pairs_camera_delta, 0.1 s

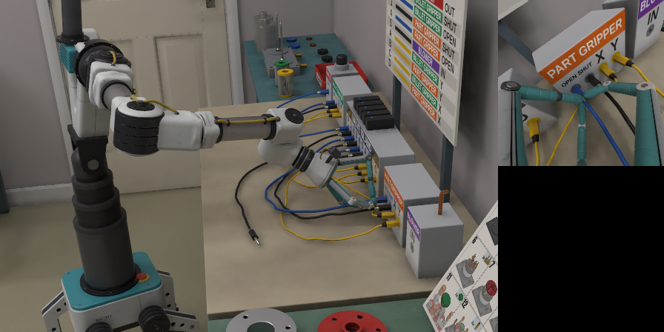R 320 90 1644, 88 48 2, -48 87 -6, 7, tips 0 -3 161, 11 5 167, -11 8 168. Base. Camera 877, -6 -89 -45

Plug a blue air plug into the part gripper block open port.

position x=-1 y=+0 z=+0 rotation rx=-0.1 ry=+0.1 rz=+0.0 grip=+5 thumb thumb_x=+0 thumb_y=+12 thumb_z=-6 index index_x=-24 index_y=-13 index_z=-17 middle middle_x=+23 middle_y=-15 middle_z=-17 | base forward=+0 left=+0 turn_left=+0.0
